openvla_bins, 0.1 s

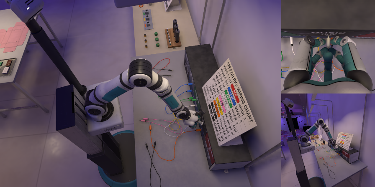R 372 195 1298, 59 39 70, -60 80 7, 21, tips 0 -25 147, 24 -8 147, 4 9 142, 12 -17 93, -9 -1 143. Base. Camera 2225, -13 -53 -84

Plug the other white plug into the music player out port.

128 128 128 128 128 128 40 128 128 128 128 128 128 130 132 129 128 128 128 123 127 129 128 128 128
